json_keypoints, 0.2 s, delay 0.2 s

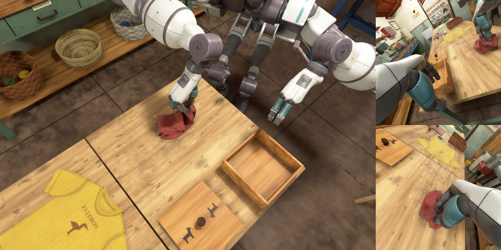R 785 -47 83, -12 6 -99, 88 -45 -13, 1, tips 20 43 154, 32 63 154, 6 65 155. L 683 270 138, 17 -4 -98, -96 21 -17, 60, tips 21 -18 153, 30 -98 154, 5 -98 154. Camera 1263 168 855, -46 -19 -87, -45 89 4
{"right": {"points": [799.6, -54.1, 201.9, 776.2, -42.4, 84.3, 794.5, -51.8, 81.6], "thumb": [20.0, 42.9, 153.7], "index": [32.3, 63.0, 154.3], "middle": [5.9, 64.9, 154.6]}, "left": {"points": [662.6, 274.7, 256.3, 644.9, 278.5, 131.2, 721.4, 262.0, 145.1], "thumb": [21.4, -18.3, 152.8], "index": [30.0, -98.4, 154.3], "middle": [5.5, -97.9, 154.1]}}

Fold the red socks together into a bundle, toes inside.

{"right": {"points": [822.9, -71.7, 200.8, 795.6, -53.2, 85.0, 811.9, -64.1, 81.1], "thumb": [24.9, 73.4, 142.0], "index": [29.0, 46.3, 146.3], "middle": [6.6, 54.8, 149.5]}, "left": {"points": [662.8, 274.7, 256.2, 644.8, 278.5, 131.0, 721.7, 262.0, 145.0], "thumb": [21.3, -18.4, 152.9], "index": [29.9, -98.5, 154.2], "middle": [5.5, -98.0, 154.0]}}
